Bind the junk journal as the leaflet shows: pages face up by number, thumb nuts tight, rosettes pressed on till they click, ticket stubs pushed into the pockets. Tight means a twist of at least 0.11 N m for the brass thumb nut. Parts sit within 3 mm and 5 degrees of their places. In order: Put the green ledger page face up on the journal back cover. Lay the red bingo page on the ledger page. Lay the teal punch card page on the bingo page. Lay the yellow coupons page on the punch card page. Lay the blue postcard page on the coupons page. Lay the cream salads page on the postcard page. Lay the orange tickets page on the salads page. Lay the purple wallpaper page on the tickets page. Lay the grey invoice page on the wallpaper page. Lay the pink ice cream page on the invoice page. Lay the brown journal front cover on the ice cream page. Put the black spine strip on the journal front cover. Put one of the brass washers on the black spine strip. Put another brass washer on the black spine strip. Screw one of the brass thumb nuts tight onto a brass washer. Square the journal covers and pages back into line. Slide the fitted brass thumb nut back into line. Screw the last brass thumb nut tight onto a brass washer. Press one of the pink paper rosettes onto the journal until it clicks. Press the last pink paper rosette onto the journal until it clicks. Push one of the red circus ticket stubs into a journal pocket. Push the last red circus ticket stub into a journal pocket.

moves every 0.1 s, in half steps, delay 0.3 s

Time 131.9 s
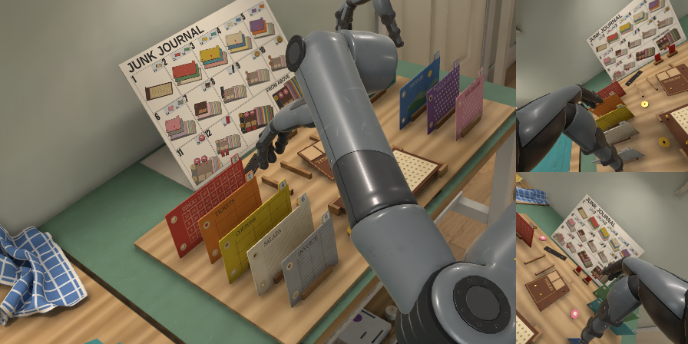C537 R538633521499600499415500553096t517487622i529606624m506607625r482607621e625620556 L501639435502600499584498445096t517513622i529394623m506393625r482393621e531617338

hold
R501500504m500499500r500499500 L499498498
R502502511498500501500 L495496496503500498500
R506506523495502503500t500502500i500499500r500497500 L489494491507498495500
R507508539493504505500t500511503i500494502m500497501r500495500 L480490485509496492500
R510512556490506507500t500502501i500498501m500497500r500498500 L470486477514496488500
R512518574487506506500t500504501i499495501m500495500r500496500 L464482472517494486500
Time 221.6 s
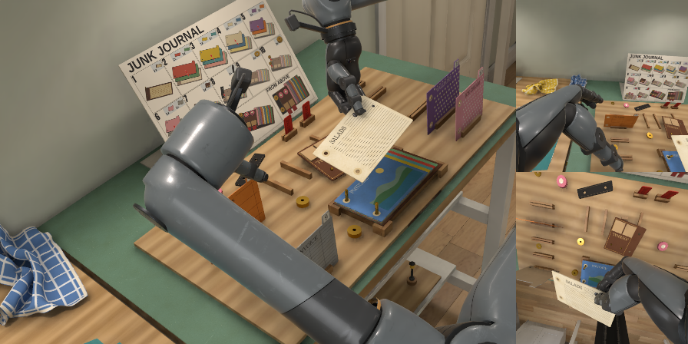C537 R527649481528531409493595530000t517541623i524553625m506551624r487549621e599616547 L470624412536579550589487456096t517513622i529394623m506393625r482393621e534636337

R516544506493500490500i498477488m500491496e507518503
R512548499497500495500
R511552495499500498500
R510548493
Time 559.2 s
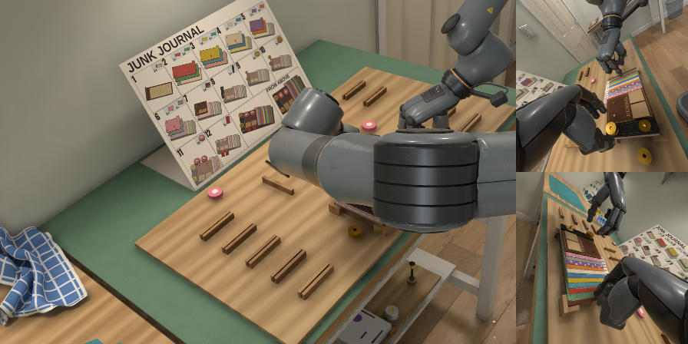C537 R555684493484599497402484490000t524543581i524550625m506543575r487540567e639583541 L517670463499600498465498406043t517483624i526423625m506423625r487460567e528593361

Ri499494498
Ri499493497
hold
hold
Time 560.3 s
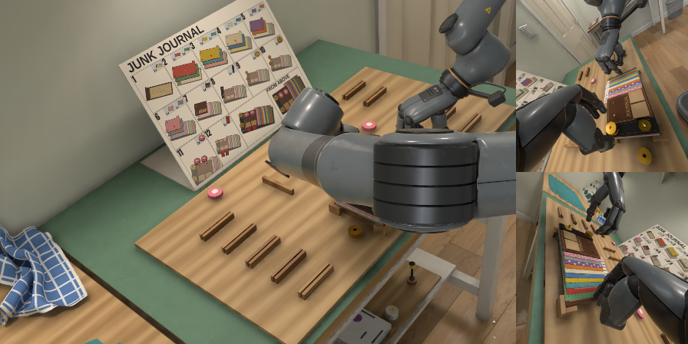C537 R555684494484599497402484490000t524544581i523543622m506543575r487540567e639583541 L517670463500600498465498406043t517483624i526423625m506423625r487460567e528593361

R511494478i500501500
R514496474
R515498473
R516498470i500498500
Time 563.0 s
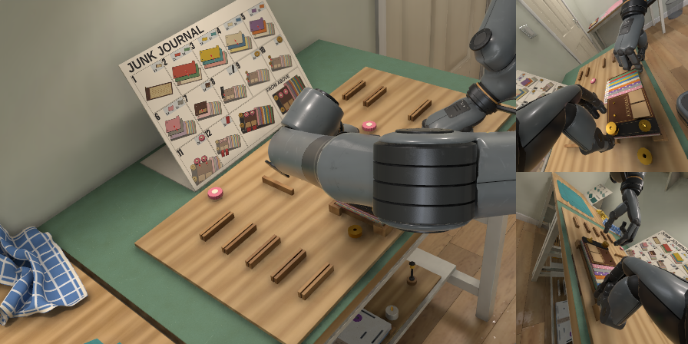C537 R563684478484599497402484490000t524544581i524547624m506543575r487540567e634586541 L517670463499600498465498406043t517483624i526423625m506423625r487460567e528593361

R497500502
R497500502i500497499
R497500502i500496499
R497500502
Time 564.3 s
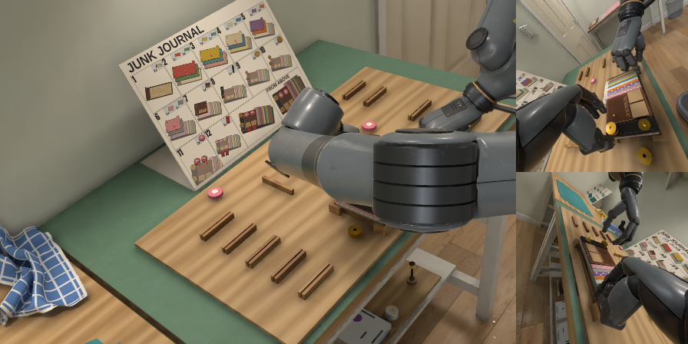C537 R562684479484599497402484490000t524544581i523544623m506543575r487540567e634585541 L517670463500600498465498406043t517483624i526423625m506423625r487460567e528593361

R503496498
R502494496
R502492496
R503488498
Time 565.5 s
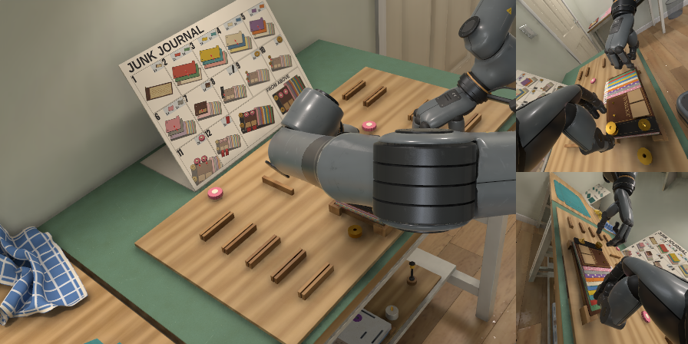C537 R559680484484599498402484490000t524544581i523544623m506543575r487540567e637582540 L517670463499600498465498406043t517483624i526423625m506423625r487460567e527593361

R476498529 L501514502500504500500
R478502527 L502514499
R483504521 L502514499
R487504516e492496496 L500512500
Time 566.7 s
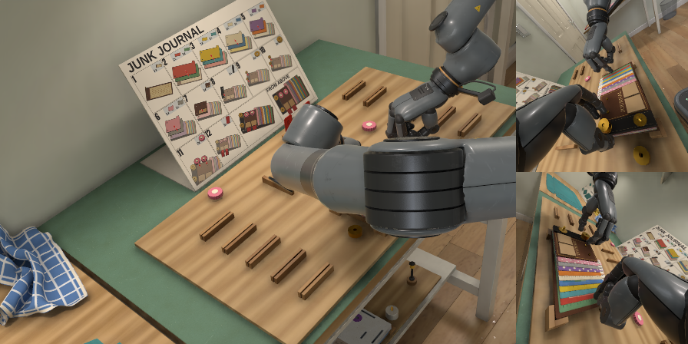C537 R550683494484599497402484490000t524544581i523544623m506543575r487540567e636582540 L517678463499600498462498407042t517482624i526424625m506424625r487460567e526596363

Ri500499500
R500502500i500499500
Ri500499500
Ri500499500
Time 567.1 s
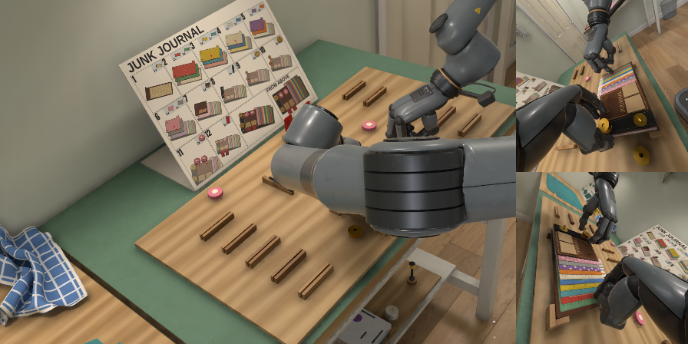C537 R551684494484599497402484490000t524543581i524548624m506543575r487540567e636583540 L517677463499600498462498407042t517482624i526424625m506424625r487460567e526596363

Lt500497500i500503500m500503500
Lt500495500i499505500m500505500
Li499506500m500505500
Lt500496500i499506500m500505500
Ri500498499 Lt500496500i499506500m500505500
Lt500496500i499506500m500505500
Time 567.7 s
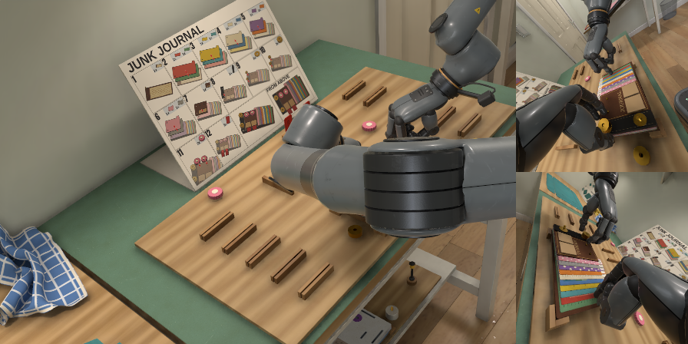C537 R550684494484599497402484490000t524543581i524548624m506543575r487540567e636583540 L517678463499600498462498407033t517479624i526429625m506428625r487460567e526596363

Ri500497499 Lt500496500i499506500m500505500
Ri500501500 Lt500496500i499506500m500505500
Ri500499500 Lt500495500i499506500m500505500
Lt500494500i499508499m500505500
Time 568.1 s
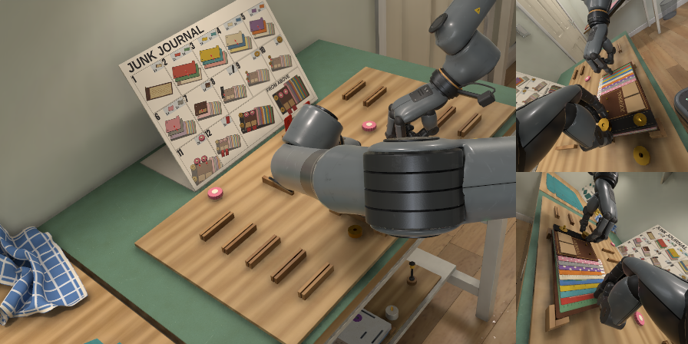C537 R550684494484599497402484490000t524544580i523547623m506543575r487540567e636583540 L517678463499600498462498407023t517474624i525436625m506434625r487460567e526596363

Lt500493500i499509499m500506500
Ri500495498 Lt500491499i499510498m500507499
Lt500489499i499511499m500508499
Ri500495498 Lt500488498i499510498m500509498
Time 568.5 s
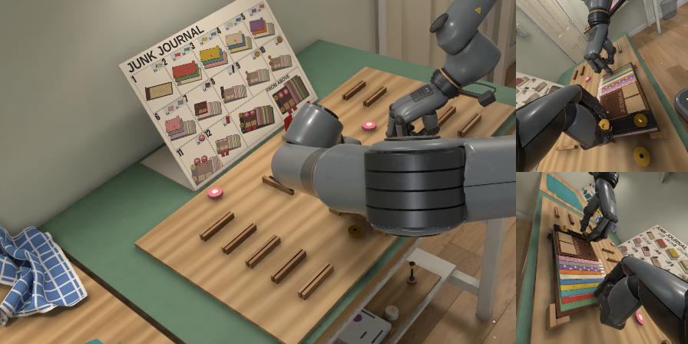C537 R550684494484599497402484490000t524543581i524549625m506543575r487540567e636583540 L517677464499600498462498407021t517475625i525438626m506437626r487460567e526596363

Lt500486498m500509498
Lt500485498m500510498
hold
R500502500 Lt501484498
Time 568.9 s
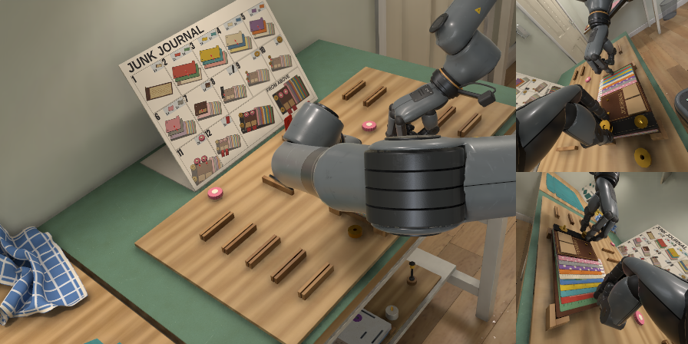C537 R551684494484599497402484490000t524544581i523546623m506543575r487540567e636583540 L517677464499600498462498408020t516476626i525440627m506439627r487460567e526596363

L497506495t501482498
Lt501481498
Lt501484497m500508496
Lt501486497i500505498m500506496
Ri500498499 Lt501490497i500501498m500502496
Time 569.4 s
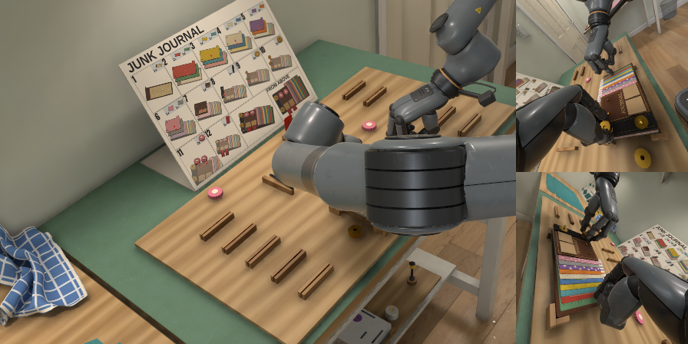C537 R551684494484599497402484490000t524544581i523546623m506543575r487540567e636583540 L517677464499600498462498408020t516476627i525441627m506439628r487460567e526596363

Lt501493497i500496498m500498497
Li501494498
Li500499498
Ri500498499 Li500500499
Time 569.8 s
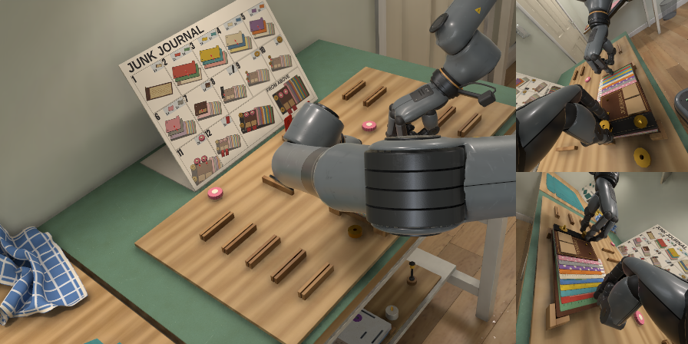C537 R550684494484599497402484490000t524544581i523545623m506543575r487540567e636583540 L517677463500600498462498408021t516474625i525438627m506436626r487460567e526596363

hold
Ri500498499
Ri500498499
Ri500497499 Lm500502499
hold
Ri500496498
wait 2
Ri500496498
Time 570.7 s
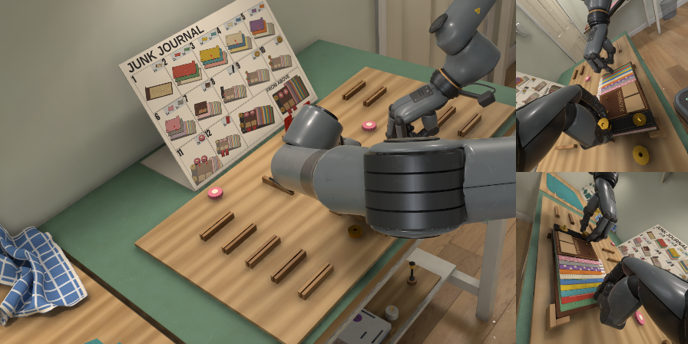C537 R551684494484599497402484490000t524544581i523542621m506543575r487540567e636583540 L517678463499600498462498407021t517473624i525436625m506435625r487460567e526596363

hold
Ri500496498
Ri500496498 Lt500495499i500502500m500503499
Ri500495498 Lt501491498i500504499m500504498
Ri500503502 Lt500496499i500502500m500503499
Ri500505503 Lt501492498i500504499m500504498
Lt501485496i499507498m500507497r500500497
Lt502477493i499511497m500511496
Lr500500497
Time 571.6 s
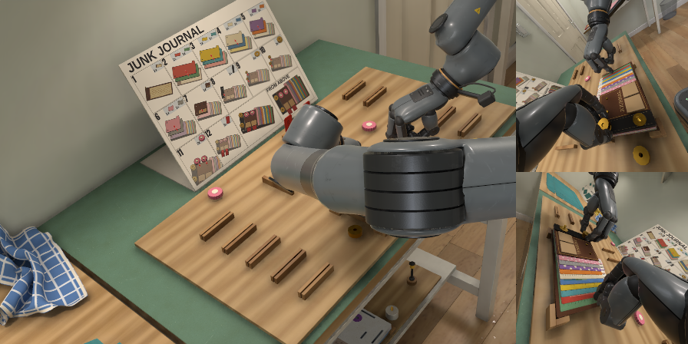C537 R551684494484599497402484490000t524543581i523546623m506543575r487540567e636583540 L517678463499600498462498407021t517473624i525436625m506435625r487460567e526596363

Lm500511496r500500497
Lt502477493r500500497
Ri500496499 Lr500500497
Lr500500497
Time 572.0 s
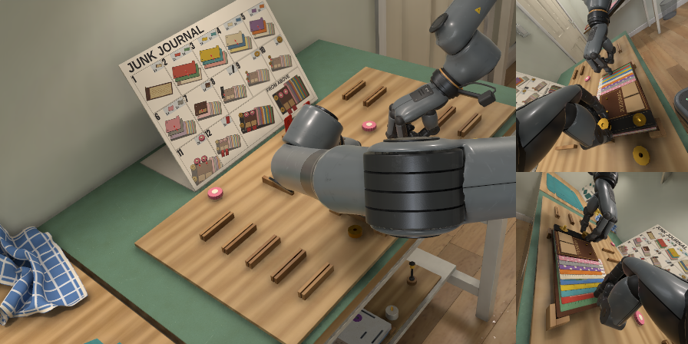C537 R551684494484599497402484490000t524543581i524549624m506543575r487540567e636583540 L517678463499600498462498407020t517473624i525437625m506436625r487460563e526596363

Ri500496498 L500500500500502500500t500496499i500502499m500502499r500500506
Ri500496499 L500500500500508500500t501489497i500505498m500505498r500500505
L500500500500516500500t502482495i499509497m500509496r500499502
Ri500499500 L500500500500528500500t502478493i499512496m500511495r500500497
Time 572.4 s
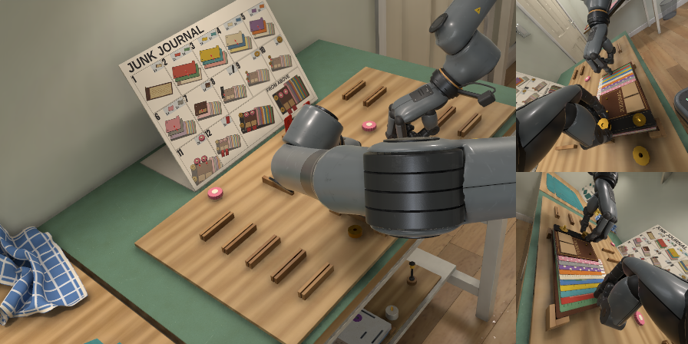C537 R550684494484599497402484490000t524543581i523547624m506543575r487540567e636583540 L517678463499600498462498408020t517473624i525437625m506435625r487460561e526596363

L500500500500538500500t501477493m500511496r500500497
Ri500498499 L502500499500548500500r500500497
L502500499500558500500r500500497
Ri500496498 L500500500500562500500
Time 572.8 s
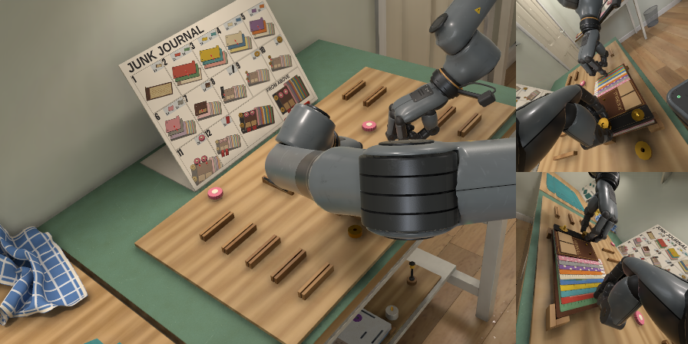C537 R551684494484599497402484490000t524544581i524548624m506543575r487540567e636583540 L517678463499600498445498417019t519472624i525437625m506436625r487460562e524599366

L500500500498562501500r500499497
Ri500499500 L501500497498564501500t499478493
Ri500501500 L501500497500564500500e494506558
Ri500500499 L501500497500564500500r500499499
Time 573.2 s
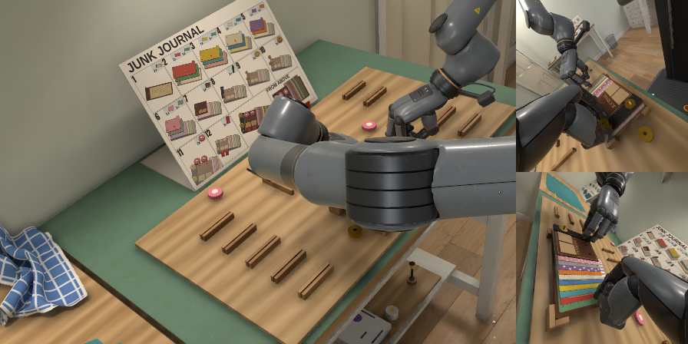C537 R550684494484599497402484490000t524544580i523544622m506543575r487540567e636583540 L517678464498600499414498449019t521472624i525436625m506437625r487459559e521603375

L501500497498564501500
L499500496498566501500r500499499
L499500496498566501500
R499502498 L497500492498564501500
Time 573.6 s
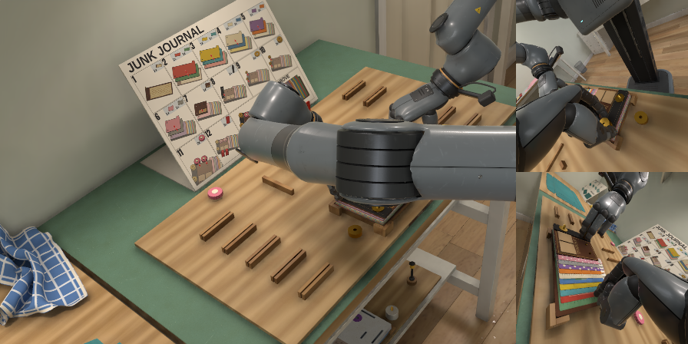C537 R551684494484599497402484490000t524543581i524550625m506543575r487540567e636583540 L518678464498600500400498493018t528471624i525435625m506440624r487458557e520604387

L498500489498564501500t488481494
Ri499493497 L496500488498566501500m500505497
Ri499492497 L495500489498566501500t488483495i499512497m500504498
Ri499491496 L494500492498566501500m500504498e512484535
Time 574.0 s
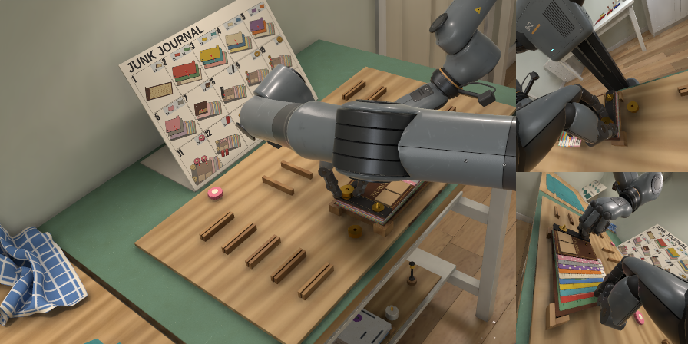C537 R551684494484599497402484490000t523543581i524550625m506543575r487540567e636583540 L519678465498600501408498540014t532469623i525435625m506442624r486457556e521605398

Ri499492497 L494500495499566503500t488484495
L494500495499566503500t487485496i499511497
Ri499491496 L491500494499564503500t485488497i499510497m500502499
L489500495499558503500t483490498m500500499
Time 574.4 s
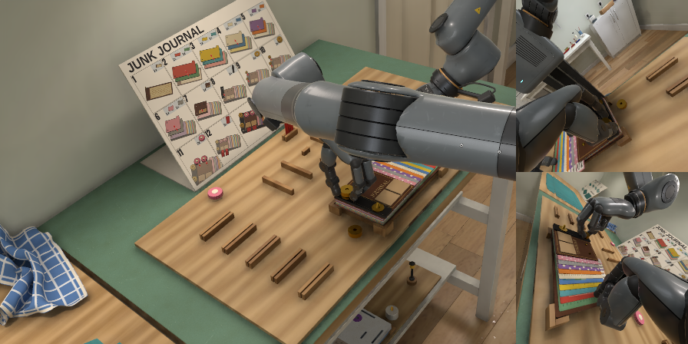C537 R551684494484599497402484490000t523543581i524549624m506543575r487540567e635583540 L520678464499600502437498577012t534468623i525435625m506442623r486457556e524603406

Ri499491496 L487500495501550502500t481493499i499508498m500499500
R499502498i499491496 L487498495501540502500t479495500i499507499m500498501
L487498495499530503500t478498500i500506498m500497501
L492500498501518502500t480498500i500505499m500498501r500500501
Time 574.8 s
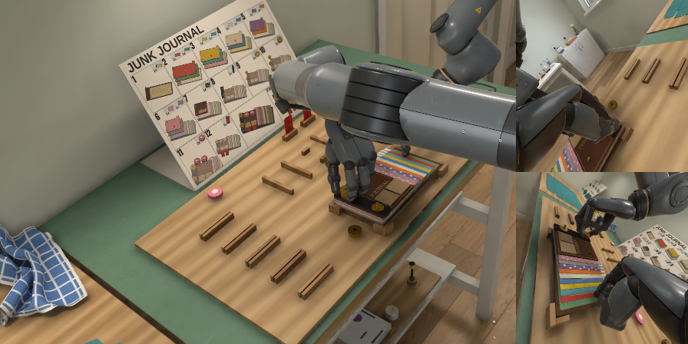C537 R551684494484599497402484490000t523542581i524549624m506543575r487540567e635583540 L520678463500600502473498596008t540465622i525436625m506444622r486457556e525600409

Lt483498500i500503499r500501502
Ri499490496 L496500501501504502500r500501504
hold
Ri499491496 L498502501t488498499m500499500r500501503
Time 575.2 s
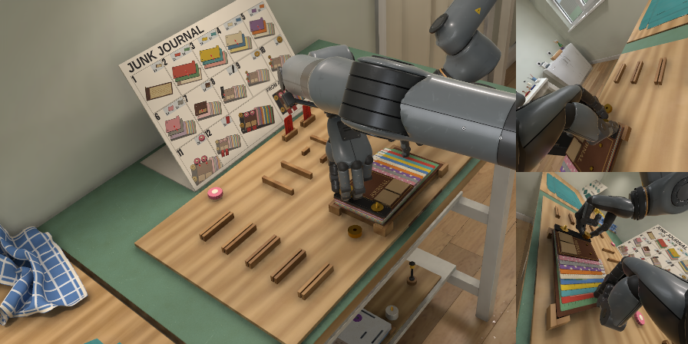C537 R551684494484599497402484490000t523542581i524548624m506543575r487540567e635583540 L519677462500600502485498599012t533467623i525437625m506441624r487458557e526599409

Ri499491496 L498502501t489500500i500500499m500498501r500501503
Lt489506500i501494500m500492501r500501504
Ri499491496 Lt488511500i501489500m500488501r500501505
L500502500t489512500i501489500m500489500
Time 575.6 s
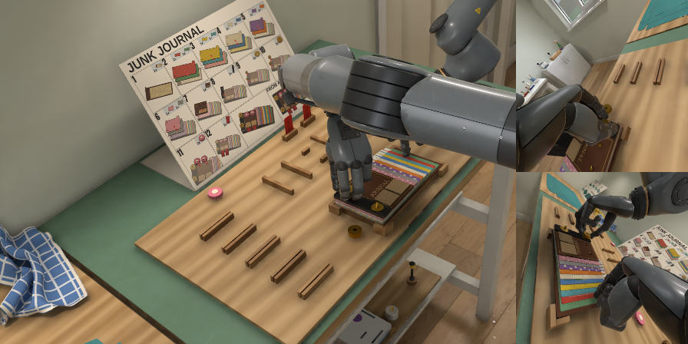C537 R551684494484599497402484490000t523541581i523547624m506543575r487540567e636583540 L519677462499600502486498599015t529469624i525437625m506438624r487459561e526599409

hold
hold
Ri499492497 L500500500
hold
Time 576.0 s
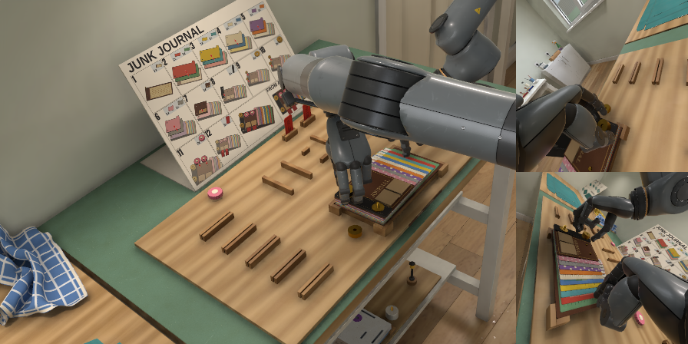C537 R551684494484599497402484490000t523541581i523547624m506543575r487540567e636583540 L519678462499600502487498599038t517480624i526426625m506426625r487460566e526599409

Ri499492497
Ri499491496
hold
Ri499493497
Ri500495498
Ri500496498 L500498500
L500496500
Ri500494498 L500490500
L500486500
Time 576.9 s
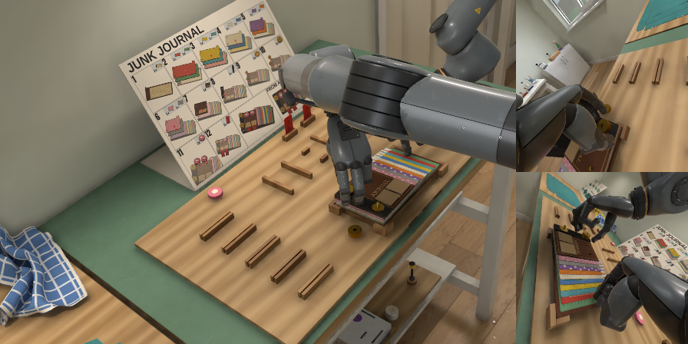C537 R551684494484599497402484490000t523541581i523545623m506543575r487540567e636583540 L519678462499600502487497599040t517482624i526425624m506425625r487460566e526598409

L499484496500498500500
L500484490500494500500t500499500i500501500m500501500
L503486483500490500500
L503492476500486500500t500498500m500502500
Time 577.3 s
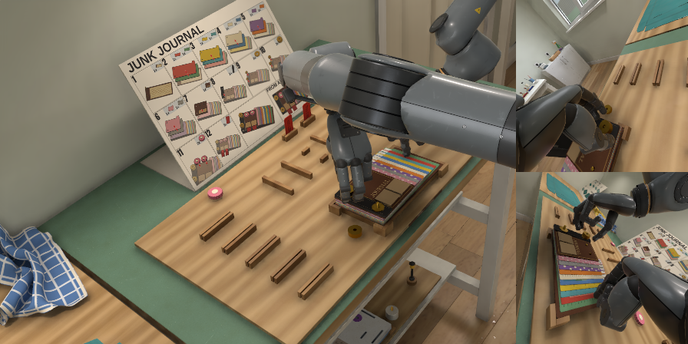C537 R550684494484599497402484490000t523542582i523545623m506543575r487540567e636583540 L519675462499600503487497599040t517482624i526425624m506425625r487460566e526597408

L503496469500482500500t500499500i500501500e495490472
L501500463499480498500t500499500
L503500462499478498500i500501500
Ri500497499 L503504462500478500500t500499500m500501500
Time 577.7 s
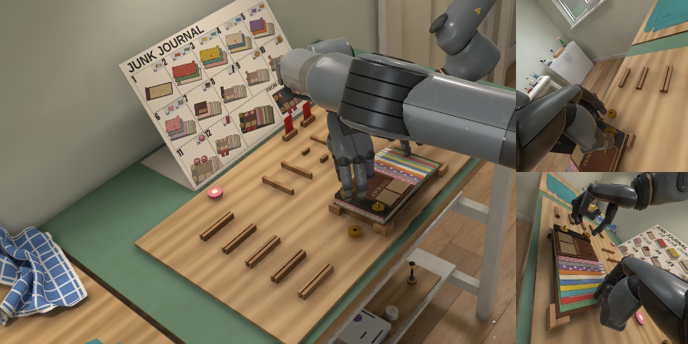C537 R550684494484599497402484490000t523542582i523545623m506543575r487540567e636583540 L519673457498600503476497597037t517480624i526426624m506427625r487460566e525595403

L502508467500482500500i500501500
L502512472499484498500
Ri500498499 L502518482499488498500
L500524490500494500500
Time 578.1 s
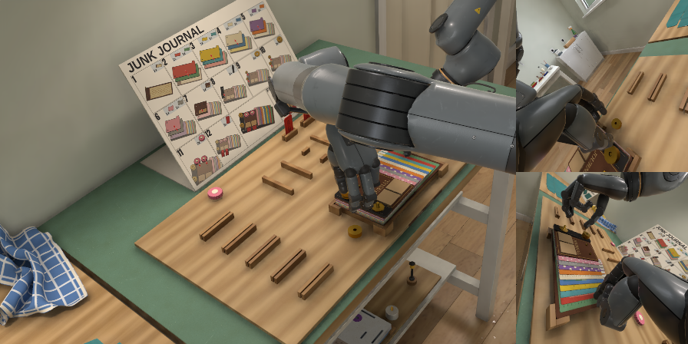C537 R551684494484599497402484490000t523542581i523545623m506543575r487540567e636583540 L520673450498600503463497593036t517480624i526427624m506427625r487460566e523595395

L501530497
L500532500
L498530501
L500526500
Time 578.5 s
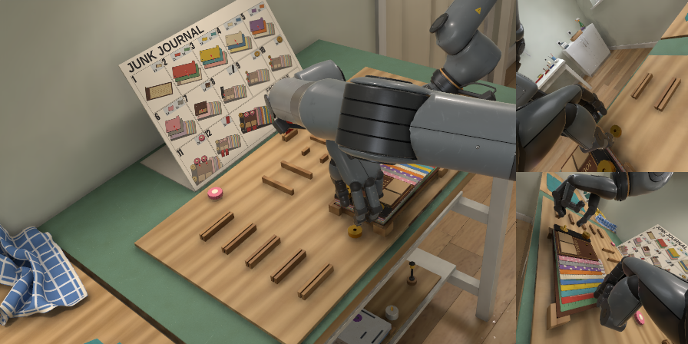C537 R551684494484599497402484490000t523541581i524548624m506543575r487540567e636583540 L520678447498600502457497590035t517479624i526428624m506428625r487460566e523597393

L500518500
L498510501
hold
L500502500
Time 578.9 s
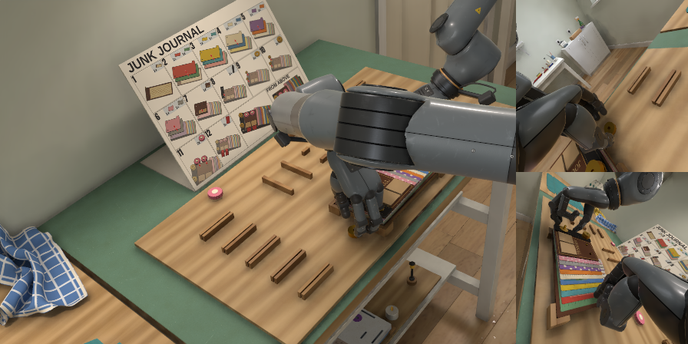C537 R551684494484599497402484490000t523541581i524548624m506543575r487540567e636583540 L520684447498600502457498590035t517479624i526428624m506428625r487460566e522600394

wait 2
L500502500
hold
L500506500
L500510500
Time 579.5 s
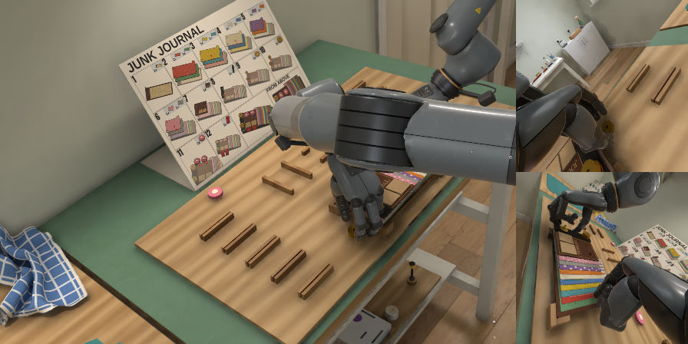C537 R551684494484599497402484490000t523541581i524548624m506543575r487540567e636583540 L520685447498600502457497590035t517479624i526428624m506428625r487460566e522600395

L500512500
L498510501
L497506499
L499504498
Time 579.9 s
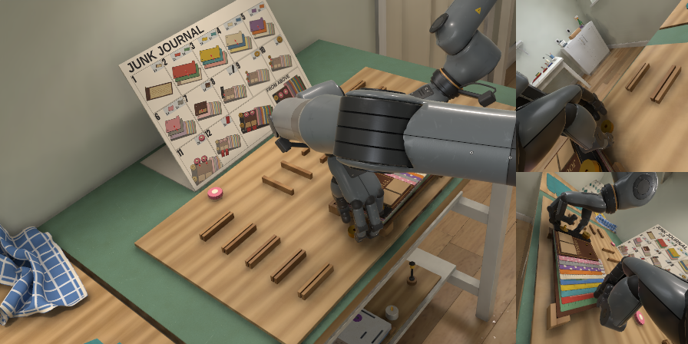C537 R551684494484599497402484490000t523541581i524548624m506543575r487540567e636583540 L520686447498600502457497590035t517479624i526428624m506428625r487460566e522601395

L500502500
hold
hold
hold
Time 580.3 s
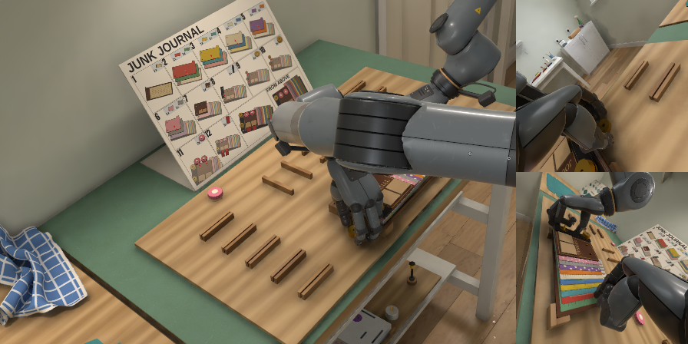C537 R551684494484599497402484490000t523541581i524548624m506543575r487540567e636583540 L520688447498600502457497590035t517479624i526428624m506428625r487460566e522602395

Lt500494500i500505500m500505500
Li499509500
Li500504500m500506500
Lt500495500i500505500m500506500
Lt500495500
Lt500497499i500502500m500502499
